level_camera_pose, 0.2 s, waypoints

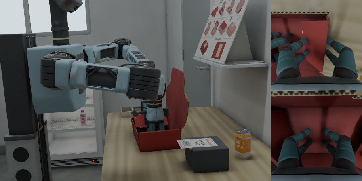R 59 415 1178, 0 100 0, -12 0 99, 28, tips 19 -22 131, 19 22 131, -19 23 131, -19 -22 131. L 40 374 1310, 2 99 -15, -12 15 98, 45, tips 19 31 131, 19 -31 131, -19 -31 131, -19 31 131. Base. Camera 433, -1 18 98, 100 5 0
R515604544500600500488500599028t500500500i500500500m500500500r500500500 L510593578502599485488515598045t500500500i500500500m500500500r500500500 B500500500

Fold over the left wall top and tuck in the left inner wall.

R514606544499600500488499599029i500500501m500503501r500498501 L510594578502599485488515598022t500487497i500514497m500514497r500480495
